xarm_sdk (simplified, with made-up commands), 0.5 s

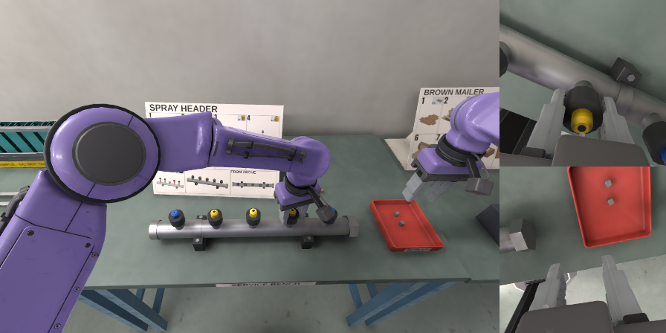R 454 -394 201, 0 0 -100, -1 -100 0, 40. L 457 -109 106, 0 0 -100, 29 -96 0, 36. Base. Head 0 46. Camera 131 0 625, 70 0 -72, 0 -100 0
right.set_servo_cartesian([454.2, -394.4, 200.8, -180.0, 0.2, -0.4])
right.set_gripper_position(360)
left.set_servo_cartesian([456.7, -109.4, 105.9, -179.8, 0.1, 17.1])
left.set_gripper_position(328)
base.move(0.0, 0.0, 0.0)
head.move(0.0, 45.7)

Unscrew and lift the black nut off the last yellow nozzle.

right.set_servo_cartesian([454.3, -394.5, 200.7, -180.0, 0.2, -0.4])
left.set_servo_cartesian([456.9, -109.9, 105.6, -179.8, 0.1, 5.6])
left.set_gripper_position(473)
base.move(-0.1, 0.0, 0.0)
